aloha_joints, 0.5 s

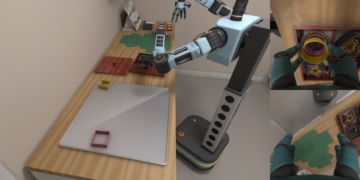R joints 96 30 -68 73 -92 115 134, 540 -180 1161, 0 0 -100, 0 100 0, 112, tips 19 -66 131, 19 66 131, -19 66 131, -19 -66 131. L joints 48 49 -52 115 -113 104 83, 429 204 939, 0 0 -100, 87 49 0, 59, tips 18 37 131, 19 -38 131, -19 -39 131, -19 37 131. Torso joints 729. Base. Camera -263 1132 1589, 56 -55 -63, -70 -71 0
[0.840, 0.852, -0.906, 1.998, -1.970, 1.816, 1.456, 0.53, 0.018, 0.037, 0.131, 0.019, -0.038, 0.131, -0.019, -0.039, 0.131, -0.019, 0.037, 0.131, 1.676, 0.523, -1.191, 1.278, -1.610, 2.010, 2.335, 1.00, 0.019, -0.066, 0.131, 0.019, 0.066, 0.131, -0.019, 0.066, 0.131, -0.019, -0.066, 0.131, 0.729, 0.000, 0.000, 0.000]

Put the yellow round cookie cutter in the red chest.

[0.823, 0.850, -0.922, 1.987, -1.994, 1.787, 1.448, 0.40, 0.018, 0.035, 0.131, 0.019, -0.036, 0.131, -0.019, -0.037, 0.131, -0.019, 0.036, 0.131, 1.676, 0.523, -1.191, 1.277, -1.610, 2.010, 2.334, 1.00, 0.019, -0.066, 0.131, 0.019, 0.066, 0.131, -0.019, 0.066, 0.131, -0.019, -0.066, 0.131, 0.729, 0.000, 0.000, 0.000]
